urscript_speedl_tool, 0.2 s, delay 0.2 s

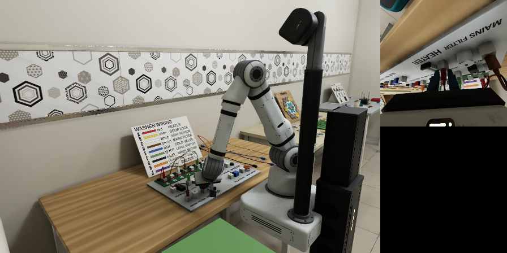R 47 543 1018, -15 73 67, -98 0 -21, 20. Base. Camera 1415, -1 25 97, 100 3 0

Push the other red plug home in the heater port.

speedl(in_tool([-0.005, 0.003, -0.008, 0.00, 0.00, 0.00]), a=5)
rq_move(209)
set_base([0.000, 0.000, 0.00])
